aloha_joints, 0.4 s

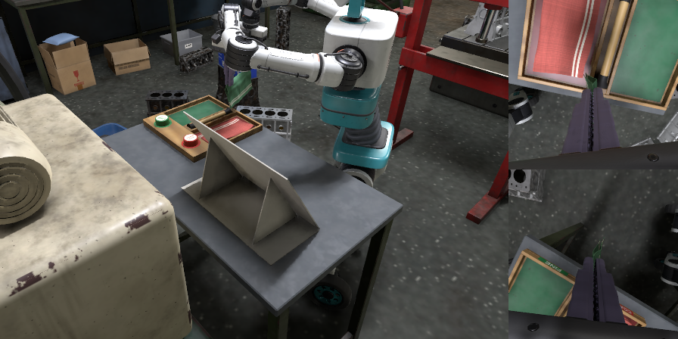R joints 102 22 -89 90 97 -95 -17, 482 -71 176, 8 -3 -100, -99 7 -8, 2. L joints 102 27 -90 91 98 -92 -29, 493 95 172, 7 -3 -100, 99 -7 8, 2. Torso joints 374. Base. Camera -102 1384 816, 28 -75 -60, -93 -36 0
[1.787, 0.467, -1.577, 1.590, 1.709, -1.603, -0.514, 0.02, 1.787, 0.377, -1.557, 1.579, 1.687, -1.659, -0.298, 0.02, 0.374, 0.000, 0.000, 0.000]

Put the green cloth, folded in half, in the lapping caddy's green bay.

[1.748, 0.477, -1.586, 1.387, 1.568, -1.429, -0.874, 0.03, 1.798, 0.210, -1.618, 1.355, 1.509, -1.598, -0.215, 0.03, 0.373, 0.000, 0.000, 0.000]
